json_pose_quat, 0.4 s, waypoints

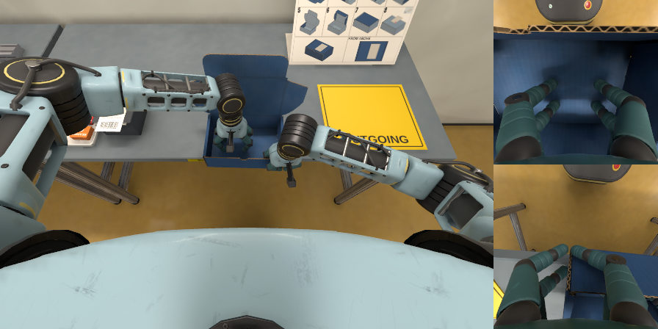R 372 -101 841, 17 2 -98, -10 99 0, 3, tips 19 -18 128, 19 1 125, -19 6 123, -19 -19 128. L 442 39 838, 0 0 -100, 3 100 0, 50, tips 18 33 131, 19 -33 131, -19 -33 131, -19 32 131. Base. Head 0 66. Camera 109 -3 1419, 41 0 -91, 0 -100 0
{"right": {"position": [0.372, -0.101, 0.841], "rotation": [0.087, -0.052, 0.995, 0.004], "gripper": 0.003, "thumb": [0.019, -0.018, 0.128], "index": [0.019, 0.001, 0.125], "middle": [-0.019, 0.006, 0.123], "ring": [-0.019, -0.019, 0.128]}, "left": {"position": [0.442, 0.039, 0.838], "rotation": [0.001, 0.015, 1.000, -0.002], "gripper": 0.050, "thumb": [0.018, 0.033, 0.131], "index": [0.019, -0.033, 0.131], "middle": [-0.019, -0.033, 0.131], "ring": [-0.019, 0.032, 0.131]}, "base": [0.000, 0.000, 0.000], "head": [0.000, 1.151]}

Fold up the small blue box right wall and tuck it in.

{"right": {"position": [0.374, -0.097, 0.841], "rotation": [0.089, -0.052, 0.995, 0.004], "gripper": 0.001, "index": [0.019, -0.001, 0.125], "ring": [-0.019, -0.010, 0.126]}, "left": {"position": [0.442, 0.042, 0.828], "rotation": [0.000, 0.017, 1.000, -0.001], "gripper": 0.041, "thumb": [0.019, 0.032, 0.131], "index": [0.019, -0.025, 0.130], "middle": [-0.019, -0.027, 0.131], "ring": [-0.019, 0.027, 0.131]}, "head": [0.000, 1.144]}
